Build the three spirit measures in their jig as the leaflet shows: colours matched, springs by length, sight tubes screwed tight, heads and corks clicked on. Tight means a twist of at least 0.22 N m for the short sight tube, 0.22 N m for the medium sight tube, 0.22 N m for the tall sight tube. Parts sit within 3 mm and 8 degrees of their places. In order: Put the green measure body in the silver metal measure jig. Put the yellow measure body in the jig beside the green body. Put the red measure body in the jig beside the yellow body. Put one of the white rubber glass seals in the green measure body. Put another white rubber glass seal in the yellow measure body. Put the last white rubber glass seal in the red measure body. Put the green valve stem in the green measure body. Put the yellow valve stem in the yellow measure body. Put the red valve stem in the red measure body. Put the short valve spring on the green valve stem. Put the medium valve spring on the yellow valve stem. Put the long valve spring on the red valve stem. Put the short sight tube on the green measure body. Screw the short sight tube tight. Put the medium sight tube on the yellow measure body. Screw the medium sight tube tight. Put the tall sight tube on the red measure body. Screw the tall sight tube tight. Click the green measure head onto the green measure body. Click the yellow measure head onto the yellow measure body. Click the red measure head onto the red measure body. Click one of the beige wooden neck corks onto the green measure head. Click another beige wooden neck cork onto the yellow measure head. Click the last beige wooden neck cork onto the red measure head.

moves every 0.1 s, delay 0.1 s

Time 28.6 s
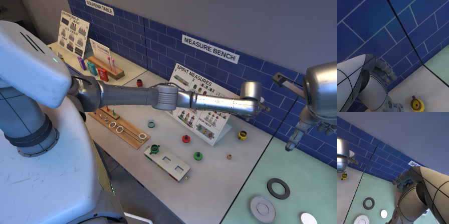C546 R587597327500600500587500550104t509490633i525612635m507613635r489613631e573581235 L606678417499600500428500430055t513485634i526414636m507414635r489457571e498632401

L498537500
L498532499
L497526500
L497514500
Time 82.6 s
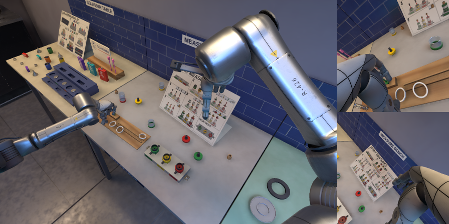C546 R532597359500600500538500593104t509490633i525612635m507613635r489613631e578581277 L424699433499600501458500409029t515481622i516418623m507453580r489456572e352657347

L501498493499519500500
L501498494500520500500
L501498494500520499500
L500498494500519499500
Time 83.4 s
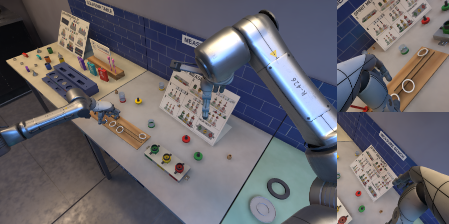C546 R532597359500600500538500593104t509490633i525612635m507613635r489613631e578581277 L425698428499600500416500445029t515481622i516418623m507453580r489456572e343646352

L500498496499510499500
hold
L499499499500502500500
hold
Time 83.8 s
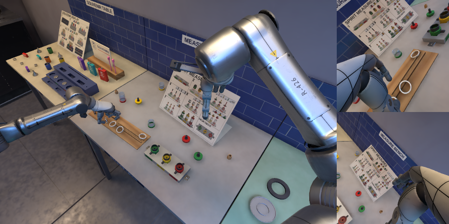C546 R532597359500600500538500593104t509490633i525612635m507613635r489613631e578581277 L426698427500600500410500456029t515481622i516418623m507453580r489456572e342643353

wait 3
L500499498
L501499498
hold
hold
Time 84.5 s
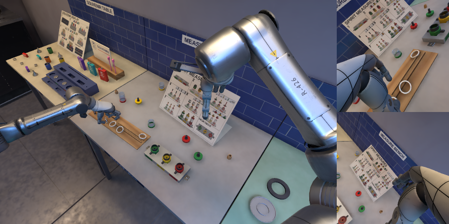C546 R532597359500600500538500593104t509490633i525612635m507613635r489613631e578581277 L426698427500600500410500456029t515481622i516418623m507453580r489456572e342643353

hold
B503501500
B512505502
B524511504
B534516505
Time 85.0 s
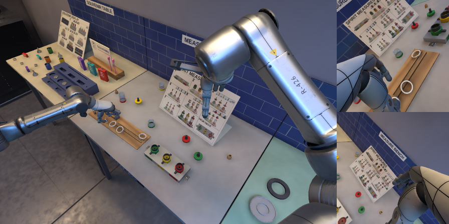C546 R532596361500600500537500593104t509490633i525612635m507613635r489613631e578581280 L425697429500600501410501456029t515481622i516418623m507453580r489456572e342643355

B539519506
B540519506
L498498498 B535516506
B525512504
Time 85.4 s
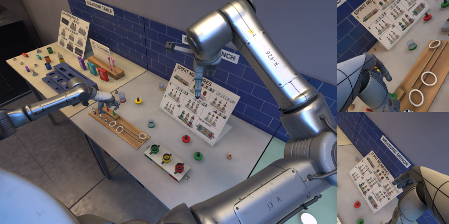C546 R528598383500600499536501593104t509490633i525612635m507613635r489613631e576581299 L421699449500600500411500454029t515481622i516418623m507453580r489456572e340643371

B512506502
hold
hold
hold
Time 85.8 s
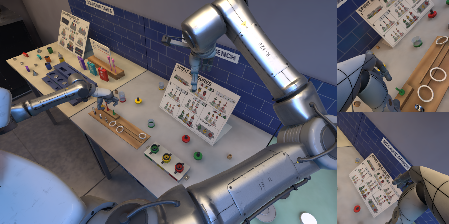C546 R527597386500600500535500594104t509490633i525612635m507613635r489613631e575581306 L419698452500600500411501454029t515481622i516418623m507453580r489456572e337643377

hold
hold
hold
hold
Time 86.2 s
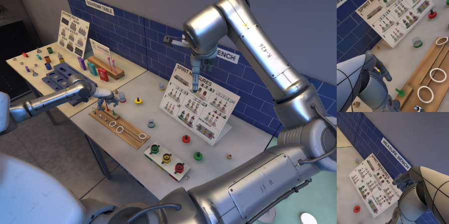C546 R527597388500600500535500594104t509490633i525612635m507613635r489613631e575581307 L420698453500600500411500454029t515481622i516418623m507453580r489456572e338643377

hold
hold
hold
L501499499500504500500
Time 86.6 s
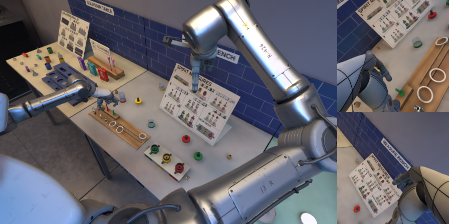C546 R527597387500600500535500594104t509490633i525612635m507613635r489613631e575581307 L419698452500600500411500454029t515481622i516418623m507453580r489456572e338643377

L501499497500509500500
L501498495500513500500
L501497494500516500500
L501497494500518500500
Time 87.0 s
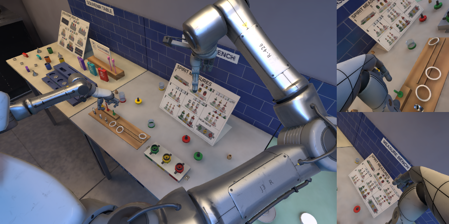C546 R527597387500600500535500594104t509490633i525612635m507613635r489613631e575581307 L420698452500600500406500467029t515481622i516418623m507453580r489456572e338642378

L501498494500519500500
L502498494500520500500
L502498494499520500500
L502498494499519500500
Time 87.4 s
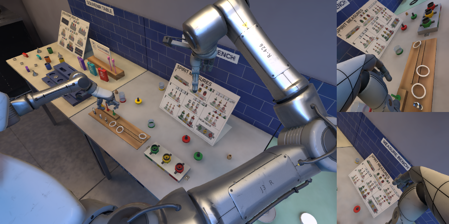C546 R527597387500600500535500594104t509490633i525612635m507613635r489613631e575581307 L420697450500600501400500494029t515481622i516418623m507453580r489456572e340639381

L501498493499519500500
L501497494500519500500
L501498494500519500500
L502498494500519500500
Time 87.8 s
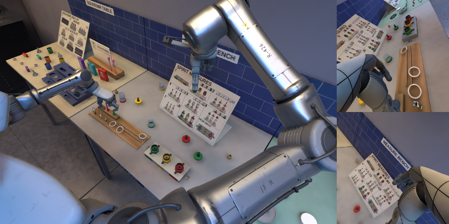C546 R527597387500600500535500594104t509490633i525612635m507613635r489613631e575581307 L421697447501600501402501521029t515481622i516418623m507453580r489456572e345637385

L501498493500519501500
L501498494500519501500
L502499493499519501500
L502498494499519500500
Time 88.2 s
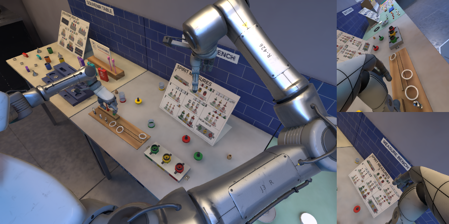C546 R527597387500600500535500594104t509490633i525612635m507613635r489613631e575581307 L422697445501600501412500547029t515481622i516418623m507453580r489456572e351635388

L501498494500519500500
L501499494500519501500
L501500493500519501500
L502501493500519501500
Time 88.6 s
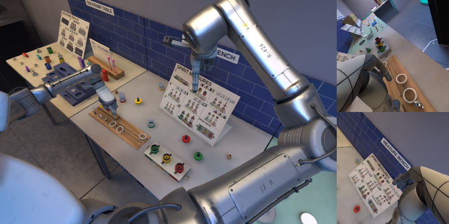C546 R527597387500600500535500594104t509490633i525612635m507613635r489613631e575581307 L422697443501600500428500569029t515481622i516418623m507453580r489456572e359633391

L501503494500519501500
L502507494500519501500
L501513494500517500500
L501518496500510500500
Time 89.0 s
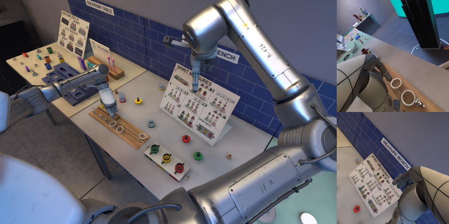C546 R527597387500600500535500594104t509490633i525612635m507613635r489613631e575581307 L423699441500600500450500586029t515481622i516418623m507453580r489456572e367632393

L499520497
L499513498
hold
hold
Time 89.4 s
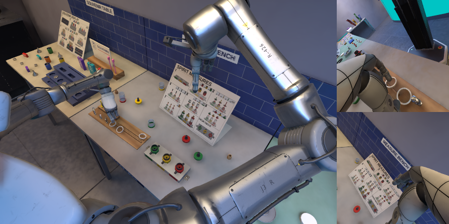C546 R527597387500600500535500594104t509490633i525612635m507613635r489613631e575581307 L423706441500600500454501589029t515481622i516418623m507453580r489456572e373634393

hold
hold
L500509498
L499519498
L499523497
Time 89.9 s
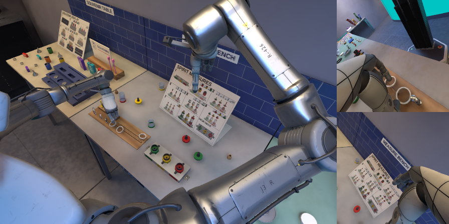C546 R527597387500600500535500594104t509490633i525612635m507613635r489613631e575581307 L423709440500600500454500589029t515481622i516418623m507453580r489456572e374634392

L499521498
L499518498
L500513498
L500506498
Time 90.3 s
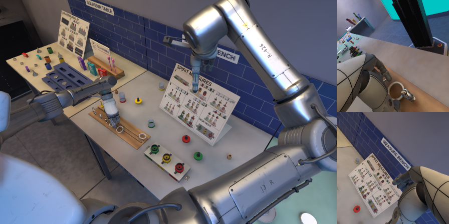C546 R527597387500600500535500594104t509490633i525612635m507613635r489613631e575581307 L423718441500600499454501589029t515481622i516418623m507453580r489456572e381637391

hold
Lt500500501
hold
hold
hold
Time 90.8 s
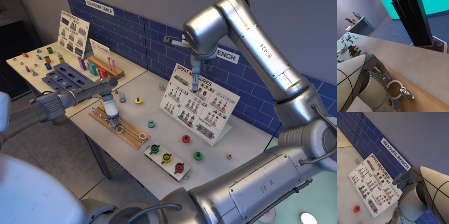C546 R527597387500600500535500594104t509490633i525612635m507613635r489613631e575581307 L423719441500600500454500589029t515481623i516418623m507453580r489456572e383637391

L499498497
L498497496
hold
hold
hold
